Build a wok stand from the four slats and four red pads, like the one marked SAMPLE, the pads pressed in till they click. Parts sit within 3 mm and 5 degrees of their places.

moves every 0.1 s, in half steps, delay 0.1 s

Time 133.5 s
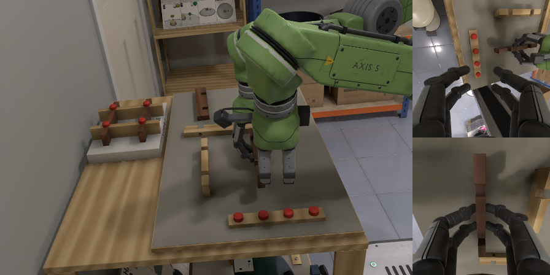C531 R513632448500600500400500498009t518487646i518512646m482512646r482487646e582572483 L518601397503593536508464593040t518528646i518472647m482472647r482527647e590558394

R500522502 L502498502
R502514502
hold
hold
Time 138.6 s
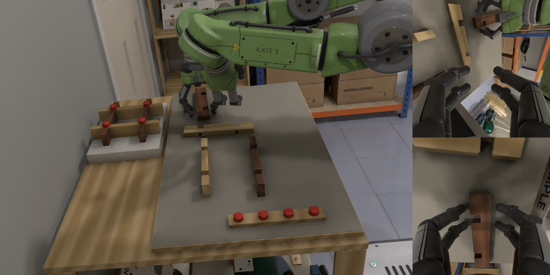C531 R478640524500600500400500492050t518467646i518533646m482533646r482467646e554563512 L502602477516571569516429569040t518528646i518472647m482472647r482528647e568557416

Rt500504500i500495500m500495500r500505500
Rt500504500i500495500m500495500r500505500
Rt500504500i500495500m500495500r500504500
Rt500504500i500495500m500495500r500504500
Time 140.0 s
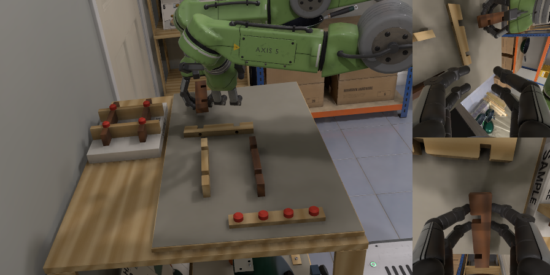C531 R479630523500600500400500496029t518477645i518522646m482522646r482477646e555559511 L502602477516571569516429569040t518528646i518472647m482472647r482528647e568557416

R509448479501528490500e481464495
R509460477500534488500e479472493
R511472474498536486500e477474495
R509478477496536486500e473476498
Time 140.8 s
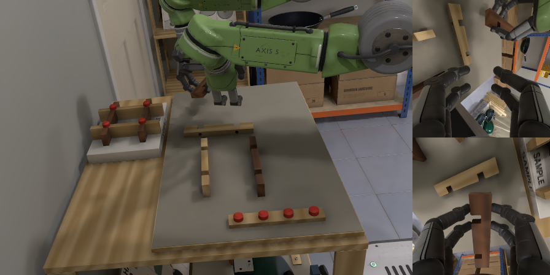C531 R482617514517598492411518542029t518477645i518522646m482522646r482477646e548548510 L502602476516571569516429569040t518528646i518472647m482472647r482528647e568557416

R509492481492536487500
R509492481490536487500
R509494481490536489500
R509492481490536489500
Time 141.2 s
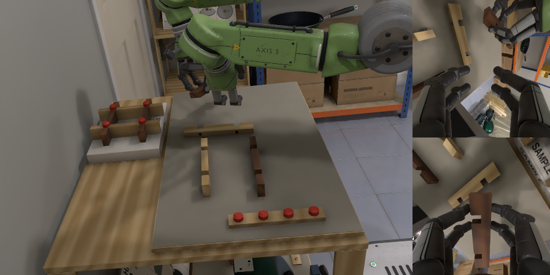C531 R483616510522596481427529562029t518477645i518522646m482522646r482477646e545542512 L502602476516571569516429569040t518528646i518472647m482472647r482528647e568557416

R512494482488534489500
R512494482486534490500
R512494482487536492500
R512494482487536492500
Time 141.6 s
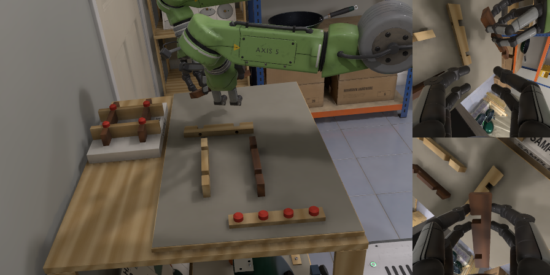C531 R484615507523592469445538574029t518477645i518522646m482522646r482477646e545542514 L502602476516571569516429569040t518528646i518472647m482472647r482528647e568557416

R514496482485536492500
R514496482485536494500
R514496482485536494500
R512496482485534494500
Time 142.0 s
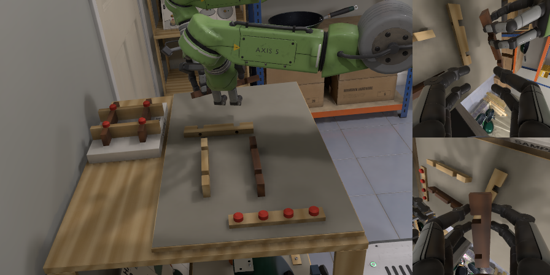C531 R486615503518587455468549581029t518477645i518522646m482522646r482477646e550546516 L502602477516571569516429569040t518528646i518472647m482472647r482528647e568557416

R510496483483534496500
R511496480484536498500
R511496480484536498500
R511496480484536498500
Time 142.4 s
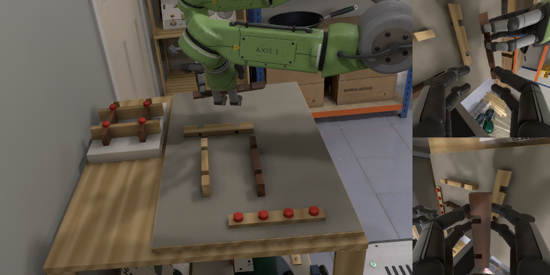C531 R487614498505581441493559580029t518477645i518522646m482522646r482477646e560552517 L502602477516571569516429569040t518528646i518472647m482472647r482528647e568557416

R512498482484534500500
R512498482484532502500
R510496485486528502500
R509496489490520501500
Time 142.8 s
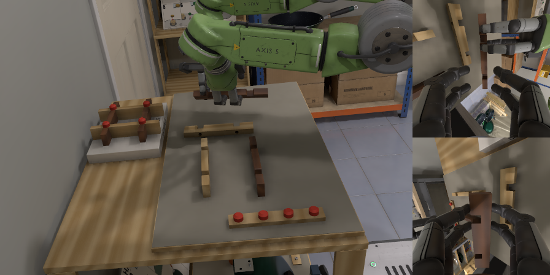C531 R489613495489573433512568572029t518477645i518522646m482522646r482477646e571557516 L502602477516571569516429569040t518528646i518472647m482472647r482528647e568557416

R505496493494512501500
hold
R502498498
hold
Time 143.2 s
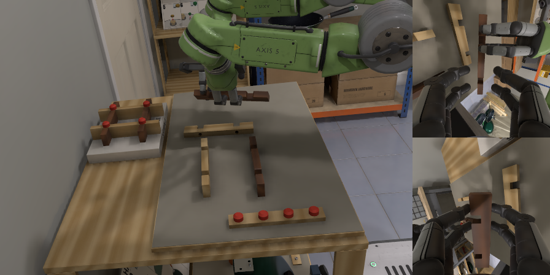C531 R489613494483571432517571569029t518477645i518522646m482522646r482477646e573558515 L502602476516571569516429569040t518528646i518472647m482472647r482528647e568557416

hold
R504498497 L504512512
L504526526500502500500
L505538536
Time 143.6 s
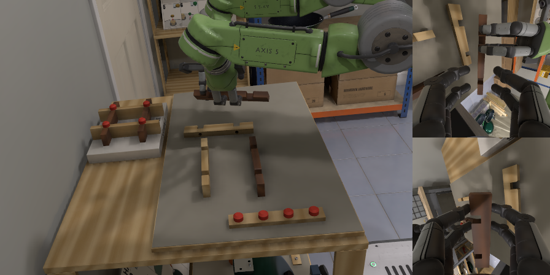C531 R489613493483571431517571569029t518477645i518522646m482522646r482477646e573558515 L502604478516571569516429569040t518528646i518472647m482472647r482528647e567558417

L507540539500502502500t500498500i500503500m500503500r500497500
L508532529t500495500i500505500m500505500r500495500
L506518517i500505500m500505500r500495500
L505506505t500496500i500505500m500505500r500495500
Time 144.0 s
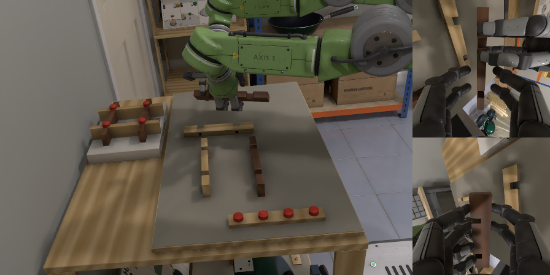C531 R489613494483571431517571569029t518477645i518522646m482522646r482477646e573558515 L503611485517571568518429569034t518525646i518476647m482476647r482524647e567561420

Lt500496500i500505500m500505500r500495500
Lt500496500i500505500m500505500r500495500
Lt500496500i500505500m500505500r500495500
Lt500496500i500505500m500505500r500495500
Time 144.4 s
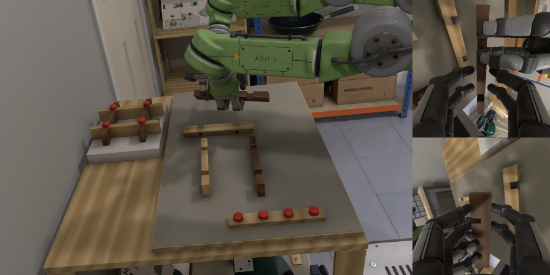C531 R489613493483571431517571569029t518477645i518522646m482522646r482477646e573558515 L503611486516571569518429569023t518520646i518481647m482481647r482519647e567561420

Lt500496500i500505500m500505500r500495500
Lt500496500i500505500m500505500r500495500
Lt500496500i500506500m500505500r500499500
Lt500496500i500500499m500500499
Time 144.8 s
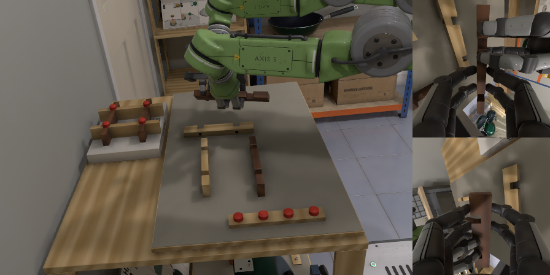C531 R489613494483571431517571569029t518477645i518522646m482522646r482477646e573558515 L503611486516571569518429569014t518515647i518486648m482486647r482516647e567561420

Lt500495498i500509496m500509496r500489496
L504500497t500485493i500524488m500523488r500474488
Lt500477487i500536479m500536479r500464479
L503498495t500475486i500537477m500537477r500463477
hold
Lt500476487m500536478r500463477
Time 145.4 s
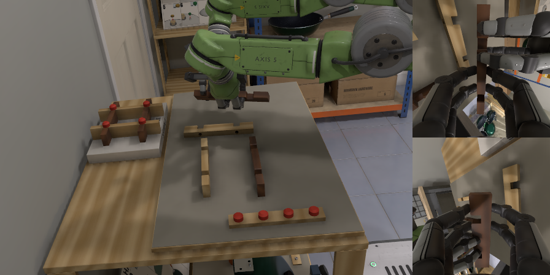C531 R489613493483571431517571569029t518477645i518522646m482522646r482477646e573558515 L503612486516571569518429569010t518513646i518487646m482487646r482513646e567561420

hold
Rt500513496i500480493m500480493r500520493
R502496500t500499500i500499500m500499500r500501500
Ri500501500m500501500r500499500e496504501
Rt500499500i500501500m500501500r500499500
R502498500t500499500i500501500m500501500r500499500
Rt500498500i500502500m500502500r500498500
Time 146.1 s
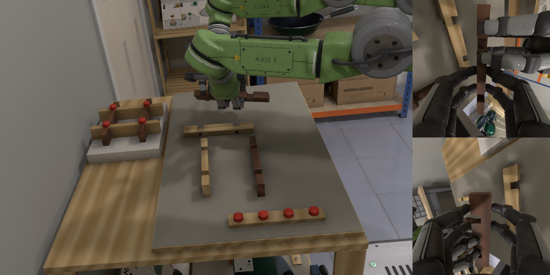C531 R489613493483571431517571569034t518474646i518525646m482524647r482474647e573558515 L503612486516571569518429569010t518513646i518487646m482487646r482513646e567561420

R505492505t500491500i500511500m500511500r500491500e496504503 Le496496501
R508482513t500489500i500512500m500512500r500489500
R509470525502498500500t500492501r500492500 L504498497498502500500
R511462533502494500500 L509498493496506501500
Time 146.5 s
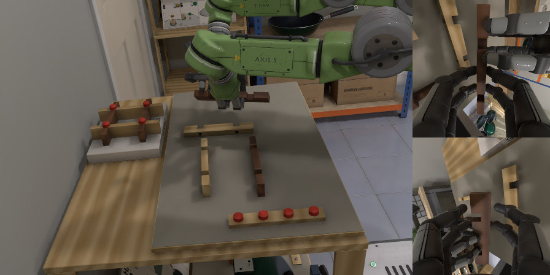C531 R490611496483571432517570569053t518465646i518534647m482534647r482465647e574558516 L503612486517571568518430569010t518513646i518487646m482487646r482513646e567561420

R508464529504488499500t500505500i500495500m500495500r500505500 L516502484492514503500
R506476513508480499500t500505500i500495500m500495500r500505500 L523506475487524506500
R500488498512474498500t500505500i500495500m500495500r500505500 L528510468483530506500
R498500484514468498500t500505500i500495500m500495500r500505500 L530512466483532508500
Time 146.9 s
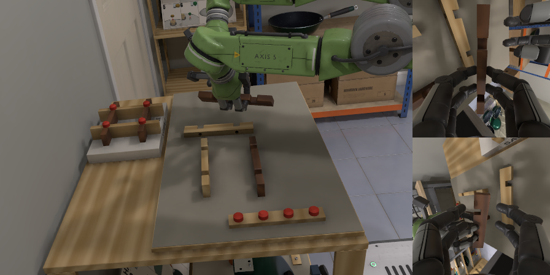C531 R491605501491574433509568573049t518468647i518532647m482532647r482468647e569552518 L507613482523576561528435571010t518513646i518487646m482487646r482513646e566559421

R497506480514470498500t500502500i500499500m500499500r500502500 L530514466483534508500
R497506480512476500500t500507499i500489498m500489498r500511498 L534512465481534511500
R498504486508484501500t500502500i500498500m500498500r500502500e483494492 L536510465481534511500e511520507
Rt500507499i500490498m500490498r500510498 L536512465484536512500
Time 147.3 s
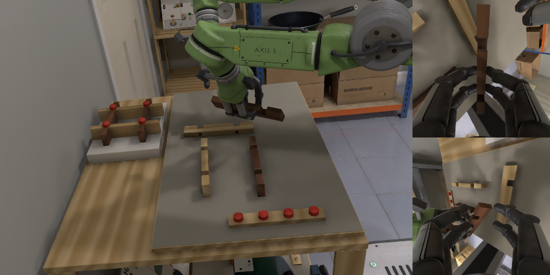C531 R490606498503579439496561579040t518472646i518528646m482528646r482472646e563550517 L512616475529584546546445570010t518513646i518487646m482487646r482513646e568558421

Rt500499501i500502501m500502501r500498501 L534514465484536512500
Rm500503501 L534512465486534514500
Rt500497500 L534512467486534514500
L536512465486534516500
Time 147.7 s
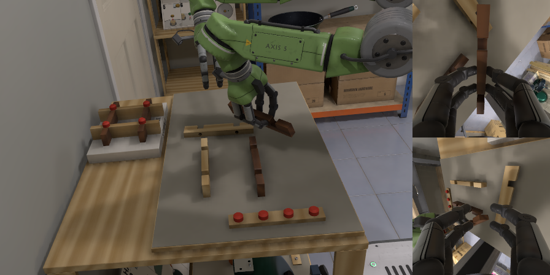C531 R490607497505580440494560580036t518474647i518526646m482526647r482475647e562550516 L520620467529592527570460560010t518513646i518487646m482487646r482513646e575564422

L536512465488534516500
Rr500499500 L535514463490534515500
L533514463490534517500
L534514465491534519500
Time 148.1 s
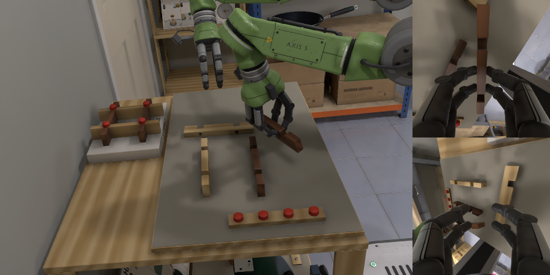C531 R490607497505580440494560580037t518473646i518526647m482527647r482474647e562550516 L526622460524596514585472545010t518513646i518487646m482487646r482513646e582568421

L534514465493534519500
L536516465492534517500
L533516463494532517500
L532514465496532519500
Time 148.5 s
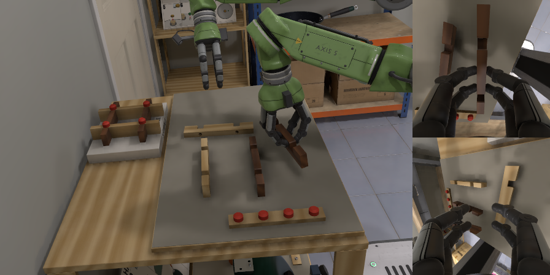C531 R490607497505580440494560579037t518473646i518526647m482527647r482473647e562550516 L532626453512599504596487524010t518513646i518487646m482487646r482513646e594575417

L528510470498528516500
L521506479497520510500
L513504488499510504500
hold
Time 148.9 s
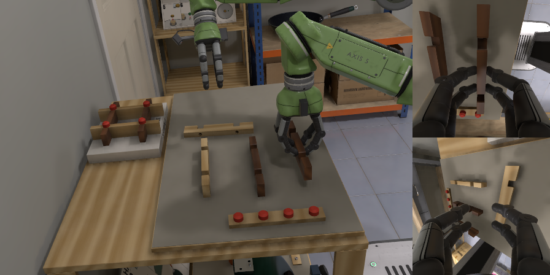C531 R490606497505580440494560580037t518473646i518526647m482527647r482473647e562550516 L538628446500600501600500504010t518513646i518487646m482487646r482513646e605582412

L502500500500500500500
L502498500
hold
L502504500
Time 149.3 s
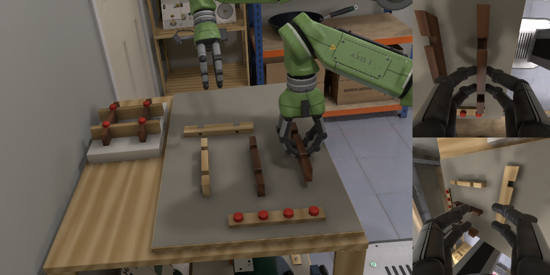C531 R490607497505580440494560580037t518473646i518526647m482527647r482473647e562550516 L538628446500600501600500503010t518513646i518487646m482487646r482513646e605582412

L502516500500502502500
L500528500
L502536500
L502532500
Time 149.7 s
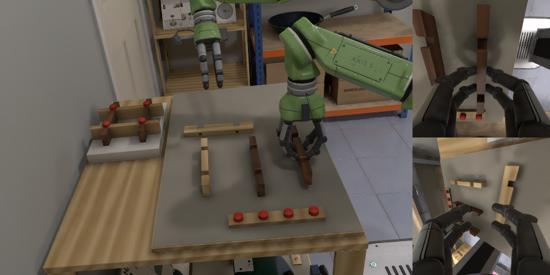C531 R490607497505580440494560580037t518473646i518526647m482527647r482473647e562550516 L538633446500600501600500502010t518513646i518487646m482487646r482513646e606584412

L502520500
L502508500
hold
hold
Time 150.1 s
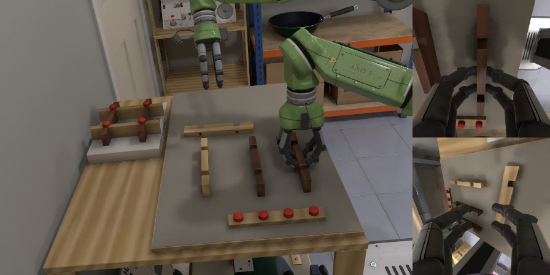C531 R490606497505580440494560580037t518473646i518526647m482527647r482473647e562550516 L538636447500600501600500502010t518513646i518487646m482487646r482513646e606585412

hold
R499500494502494500500e492504497 Lt500487494i500520491m500519492r500480491
R499502490504488501500 L502500498t500499500i500501500m500501500r500499500
R498506482508480501500 Lt500501500i500499500m500499500r500501500
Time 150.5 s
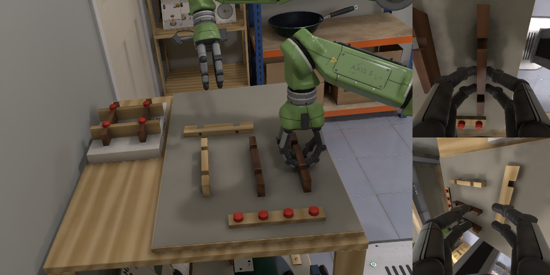C531 R490607496507581441490559580037t518473646i518526647m482527647r482473647e560551516 L538636447499600501600501502011t518514646i518487646m482487646r482514647e606586412

R497510476512472502500 Lt500501500i500499500m500499500r500501500
R494514471515466504500 Lt500501499i500499499m500499499r500501499
R494514469515464506500 L504498497t500502500i500498500m500498500r500502500
R494514469515464506500 L504482497t500509500i500490500m500491500r500510500
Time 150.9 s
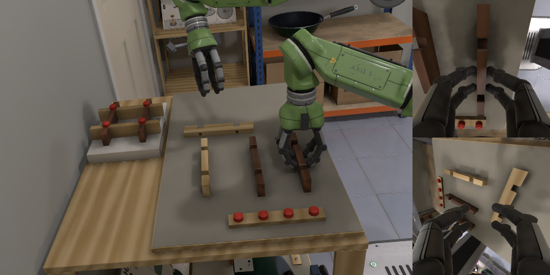C531 R489610492518586452471551581037t518473646i518526647m482527647r482473647e554549511 L538636447500600501600500502016t518516646i518484646m482484646r482516647e606586412

R496514470515464508500 L501464494t500511500i500489500m500489500r500511500
R496514468515464508500 L500442484t500507500i500492500r500508500
R496514468513464508500 L500428468m500496500
R496514468514464510500 L503432445
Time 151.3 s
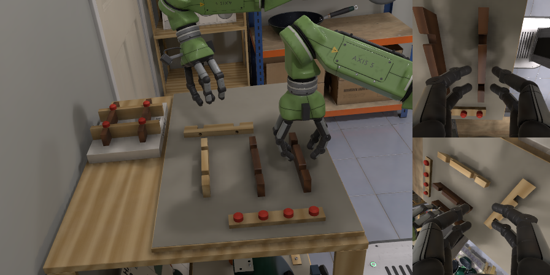C531 R487614486524591466447541574037t518473646i518526647m482527647r482473647e549549504 L538625443499600501600501502035t518526646i518475646m482474646r482526647e606581411

R496514470512464513500 L506448428
R498514470512464513500 L507464432
R498516470512464513500 L505476449
R496518470510464513500 L502488473
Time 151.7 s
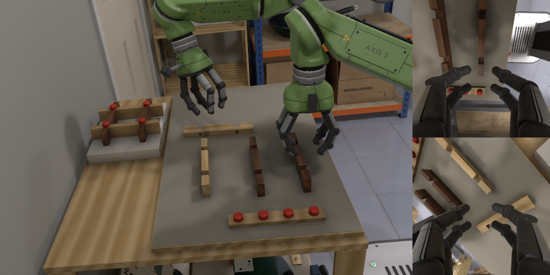C531 R486617480523595481426530561037t518473646i518526647m482527647r482473647e548552497 L538617430499600501600501502035t518525646i518474646m482474646r482526647e609577407

R496518470508464513500
R496516472508464515500 Lt500501500
R498516472508464515500
R500516470506464515500
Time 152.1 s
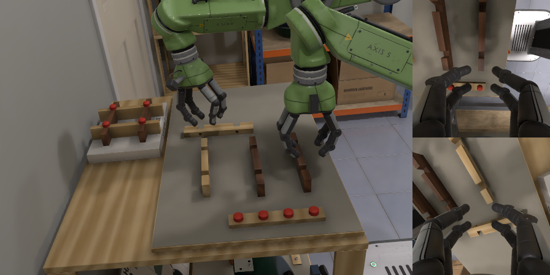C531 R485621474518598492410519540037t518473646i518526647m482527647r482473647e550557491 L538617429500600501600500502036t518526646i518474646m482474646r482526647e609577407

R500514470504464516500
R498516472504466516500
R496514472504466516500
R496516474502466516500
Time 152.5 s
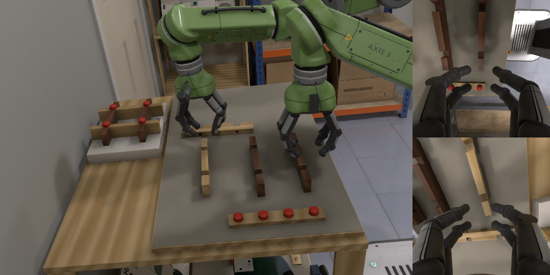C531 R483625468508600499402508516037t518473646i518526647m482527647r482473647e554563486 L538617429500600501600500502036t518526646i518474646m482474646r482526647e609577407

R499514476502468514500
R500512482501476510500
R500506488499484508500 L502498500
R501502496499492504500
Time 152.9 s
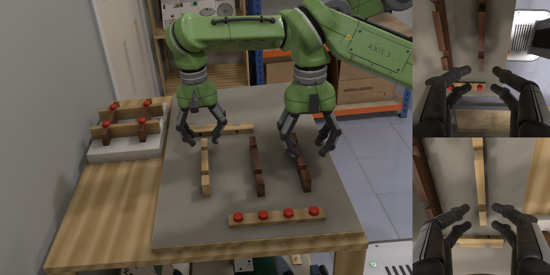C531 R483628464500600500400500498037t518473646i518526647m482527647r482473647e557568484 L538617429500600501600500502036t518526646i518474646m482474646r482526647e609577407

R502500500
hold
hold
hold
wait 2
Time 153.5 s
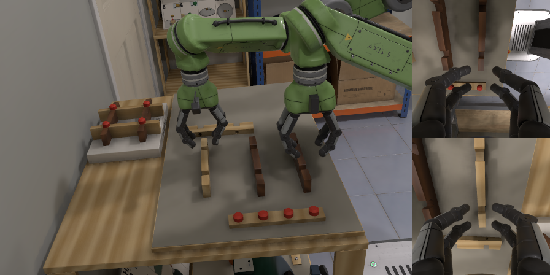C531 R482628464500600500400500497037t518473646i518526647m482527647r482473647e557568484 L538617429500600501600500502036t518526646i518474646m482474646r482526647e609576407

R502498502 L502500502
hold
R502498502
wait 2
R502510502
R502524500500498500500
R502534500
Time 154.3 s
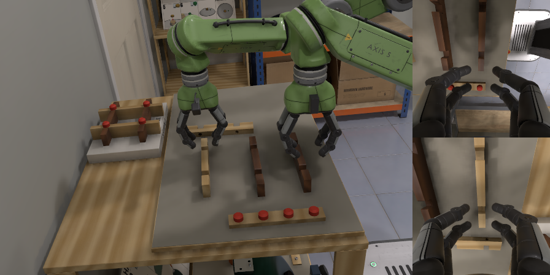C531 R482630464500600500400500496037t518473646i518526647m482527647r482473647e557569484 L538617429500600501600500502036t518526646i518474646m482474646r482526647e609577407

R504534499t500502500i500497500m500497500r500503500
R504524501500500502500t500504500i500495500m500495500r500505500
R502512500i500495500m500495500r500505500
R500504500t500504501i500495500m500495500r500505500
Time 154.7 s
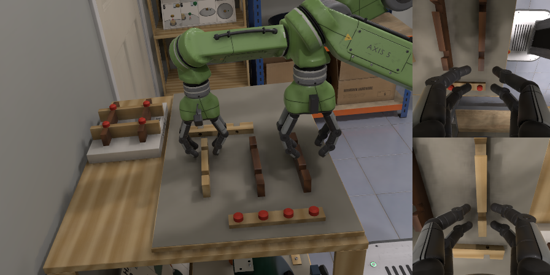C531 R483636464500600500400500496032t518476646i518523647m482524647r482476647e557570484 L538617429500600501600500502036t518526646i518474646m482474646r482526647e609577407

Rt500504500i500495500m500495500r500505500
Rt500505500i500495500m500495500r500505500
Rt500505500i500495500m500494500r500505500
Rt500505500i500495500m500494500r500505500
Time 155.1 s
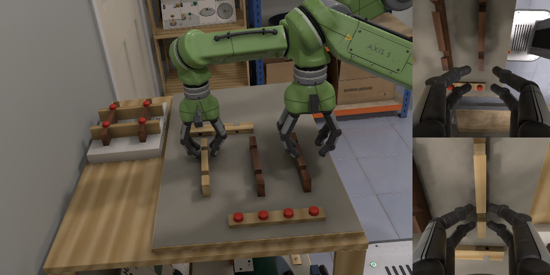C531 R482636464499600500400499496021t518481646i518518647m482518647r482482647e557570484 L538617429500600501600500502036t518526646i518474646m482474646r482526647e609577407

Rt500505500i500495500m500494500r500505500
Rt500505500i500495500m500494500r500505500
Rt500501500i500498499m500498499r500502499
R504496499t500510496i500484493m500484493r500516493 L500498500t500502500i500498500m500498500r500502500
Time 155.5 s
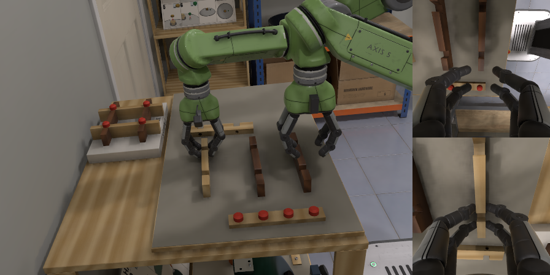C531 R482636464499600500400499496013t518485647i518514647m482514648r482485647e557570484 L538617429500600501600500502036t518526646i518474646m482474646r482526647e609577407

R504484501t500519490i500471484m500470483r500529484 L498496498500506502500
R502466502t500526485i500463477m500463476r500537477 L497494496500512502500i500498500
R504446499501496504500 L493490493500522502500
R507434495499490506500 L488486489501530504500
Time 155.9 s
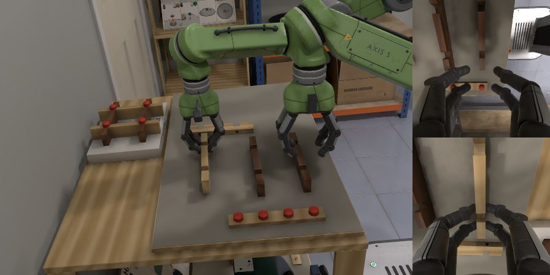C531 R482630464498600500400498495009t518487646i518513646m482512646r482487646e558570485 L537616429499600501600501494040t518528646i518472647m482472646r482528647e608577407

R511434492497484510500t500524487m500464478 L486486488501536504500
R515442492498478516500 L486486488501538504500
R519454491499474520500 L486486486501540504500
R519464493495472523500 L484484486501540506500
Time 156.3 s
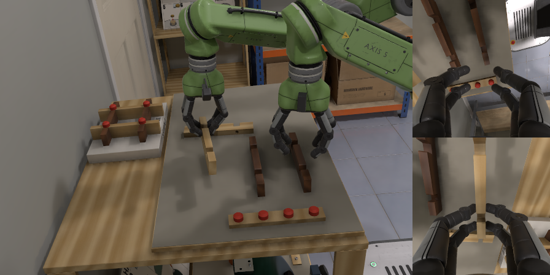C531 R485618463487599498403487481009t518487646i518513646m482512646r482487646e565573485 L534613426497600502594504467040t518528646i518472647m482472646r482528647e606577407

R519474493493470523500 L482484486501540506500e488496498
R519480493491472523500 L482486486501538504500e488488498
R517484494491472523500 L484484488503538504500
R516490498489472524500 L485484490503538506500
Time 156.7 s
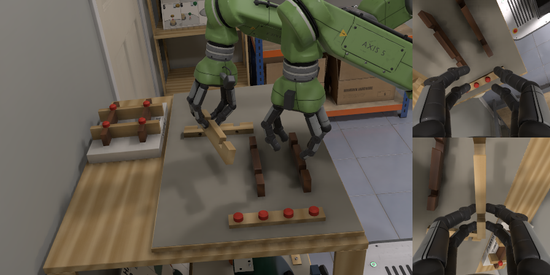C531 R488613461471595488413469462009t518487646i518513646m482512646r482487646e575580489 L530610423494600505581508442040t518528646i518472647m482472646r482528647e604576407

R516492498487472524500 L484486488505538505500
R518492496485472524500e541542523 L484488488505536505500e487494496
R516492496483472525500 L486488488507534507500
R516494496483472523500 L488488489509532507500
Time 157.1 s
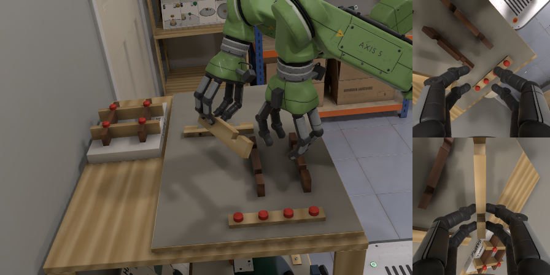C531 R491612459459587471429450450009t518487646i518513646m482512646r482487646e585589493 L526608421492599511562513423040t518528646i518472647m482472646r482528647e602575405

R514494498483474523500 L488488489509532507500
R514496498481474521500 L488490487511530509500e493496491
R514498498479472521500 L490490487513528508500
R514496496478472519500 L492494489515526508500
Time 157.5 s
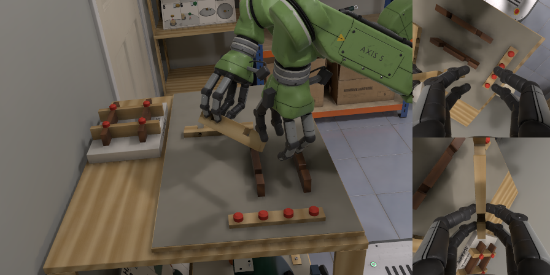C531 R493610458454574451449433446009t518487646i518513646m482512646r482487646e592594498 L523606418491597521543523413040t518528646i518472647m482472646r482528647e600575403

R514496496478474519500 L491494491517524508500
R512496496476474517500 L491494491521522507500
R512498496474472516500 L491496491523520507500
R511498494474472516500 L493498491523518507500
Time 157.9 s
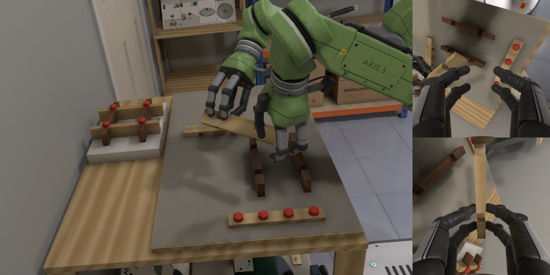C531 R495609457457559431468419450009t518487646i518513646m482512646r482487646e595597501 L521605417491593537527538411040t518528646i518472647m482472646r482528647e598576401

R511496494474472514500 L495498493525516509500
R514496496473474512500 L495498493529514508500
R514496496473474512500 L497502492531512506500
R514498496473472512500 L497500492531512506500
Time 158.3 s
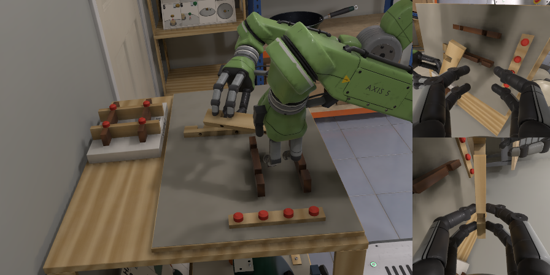C531 R498609455466543416483410461009t518487646i518513646m482512646r482487646e595597503 L520604416491584553516554417040t518528646i518472647m482472646r482528647e597576398

R511498494473472508500 L497504494533510506500
R509498495471472506500 L497502494535508505500
R509498495471472506500 L499504496537506503500
R511498494471474506500 L499506496537506503500
